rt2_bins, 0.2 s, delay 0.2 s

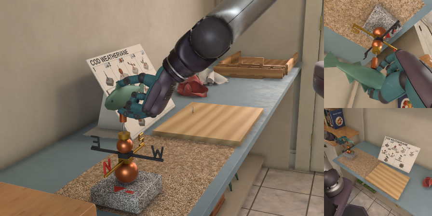R 651 180 1047, 91 -41 -8, 0 19 -98, 27, tips 15 17 124, 15 74 125, 6 45 62, -10 42 56, -22 42 51. Base. Camera 557 988 1257, 1 -96 -28, -100 0 -3

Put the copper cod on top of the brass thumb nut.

0 128 128 119 128 128 128 223 128 128 128 128 128 128 128 128 128 128 128 128 128 128 128 128 128 128
